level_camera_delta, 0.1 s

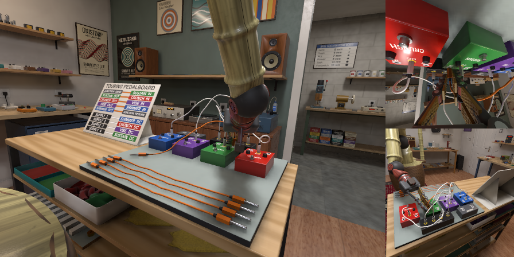R 153 161 661, 11 52 85, -99 0 13, 12. Camera 253, 1 20 98, 100 -4 0

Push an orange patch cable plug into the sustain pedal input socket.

R499515499499500500488
